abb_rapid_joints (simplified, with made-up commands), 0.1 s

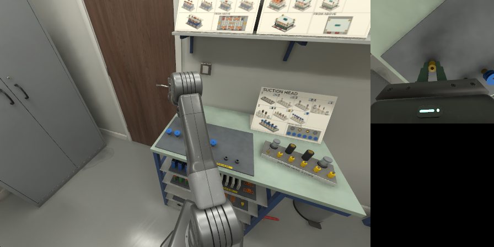R joints -35 58 57 0 66 64, 626 314 913, 0 0 -100, -48 -88 1, 18. Torso joints 480. Base. Camera -87 33 1533, 73 28 -63, 36 -93 0
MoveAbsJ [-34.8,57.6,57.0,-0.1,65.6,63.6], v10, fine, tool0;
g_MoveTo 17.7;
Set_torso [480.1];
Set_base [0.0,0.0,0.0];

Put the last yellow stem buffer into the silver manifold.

MoveAbsJ [-34.0,54.3,57.6,-0.1,68.4,62.5], v200, fine, tool0;
g_MoveTo 9.8;
